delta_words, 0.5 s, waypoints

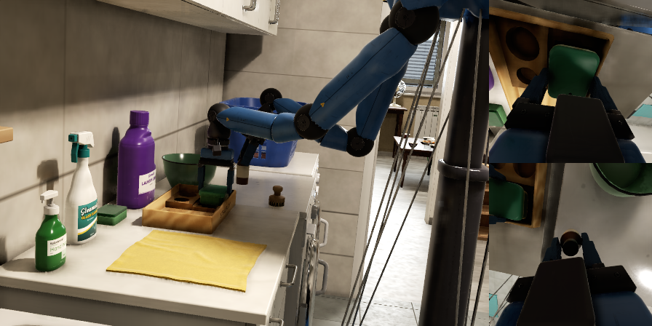R 23 340 1879, -34 94 -7, -21 0 98, 41. L -62 400 1703, 0 100 0, 98 0 -18, 79. Base. Camera 479, 1 18 98, 100 -7 0

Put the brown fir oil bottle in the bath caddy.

R up 1 close 5 L left 2 down 2 close 8 B500500500
